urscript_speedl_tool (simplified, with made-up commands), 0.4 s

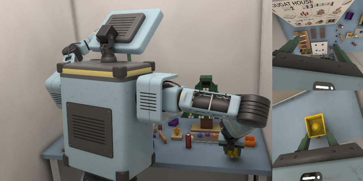R 402 718 1259, 19 88 43, 92 0 -40, 49. L -120 350 1783, 0 100 0, 83 0 -55, 110. Base. Camera 765, -2 28 96, 100 8 0

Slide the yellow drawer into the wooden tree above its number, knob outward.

right: speedl(in_tool([0.111, -0.071, -0.045, 0.02, 0.00, -0.05]), a=5)
right: rq_move(154)
left: speedl(in_tool([0.000, 0.000, 0.000, 0.00, 0.00, 0.00]), a=5)
left: rq_move(0)
set_base([0.000, 0.000, 0.000])
